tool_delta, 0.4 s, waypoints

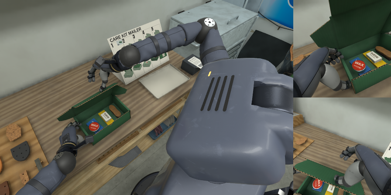R -192 492 465, -34 91 -24, -68 -6 73, 55, tips 15 16 124, 24 86 126, 6 85 125, -10 40 66, -21 39 60. L -268 681 329, 17 88 45, 61 27 -74, 67, tips 14 -8 124, 23 -93 124, 4 -87 125, -13 -88 121, -28 -90 109. Base. Camera 1578, 3 78 63, 100 -4 0

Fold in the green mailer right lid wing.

R476489553514499506504t500493500i500497500m500498500r500500500l499500500 L495503509496499498497t501500500i497505501m500500500r500501500l500500500 B500500500
